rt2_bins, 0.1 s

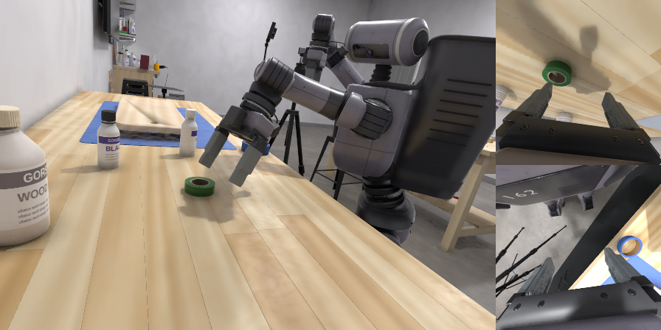R 276 39 1146, 0 0 -100, 0 100 0, 94. L 276 649 984, 21 45 -87, -90 43 0, 94. Camera 27 1127 1169, 36 -88 -30, -90 -42 14

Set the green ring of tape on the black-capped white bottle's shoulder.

0 128 128 128 128 128 128 0 128 128 128 128 128 128 0
